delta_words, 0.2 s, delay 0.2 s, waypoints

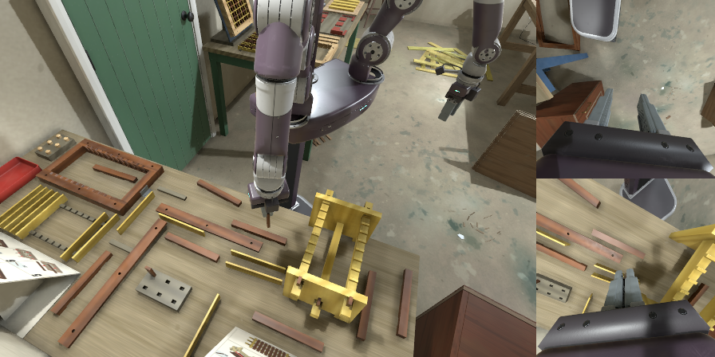R 9 634 440, -1 99 14, 97 -2 24, 7. L 642 570 817, 0 100 0, 77 0 64, 44. Base. Camera 845, 1 75 66, 100 -2 0

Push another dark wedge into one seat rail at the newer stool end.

R right 107 up 24 away 56 tipaway 4 cw 18 tipleft 5 close 7 L right 0 tipaway 0
